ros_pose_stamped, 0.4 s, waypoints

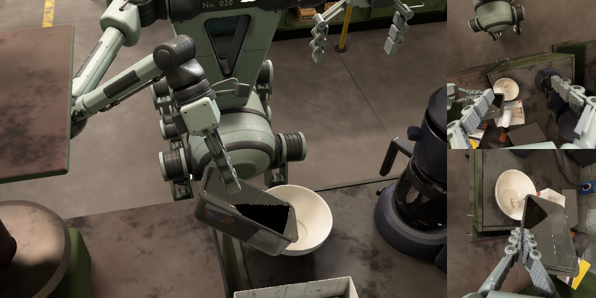R 616 -97 142, 54 28 -79, 84 -19 51, 2. L 530 130 319, 0 0 -100, 0 100 0, 116. Camera 1119 -208 784, -67 13 -73, 19 98 0
right_pose: {position: {x: 0.6162, y: -0.0972, z: 0.1424}, orientation: {x: 0.704, y: 0.633, z: 0.312, w: 0.080}}
right_gripper: {position: 0.0023}
left_pose: {position: {x: 0.5300, y: 0.1299, z: 0.3186}, orientation: {x: -0.001, y: 1.000, z: 0.000, w: 0.000}}
left_gripper: {position: 0.1160}

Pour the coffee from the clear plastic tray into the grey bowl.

right_pose: {position: {x: 0.6165, y: -0.0971, z: 0.1435}, orientation: {x: 0.699, y: 0.640, z: 0.306, w: 0.091}}
right_gripper: {position: 0.0002}
left_pose: {position: {x: 0.5299, y: 0.1299, z: 0.3187}, orientation: {x: -0.001, y: 1.000, z: 0.000, w: 0.001}}
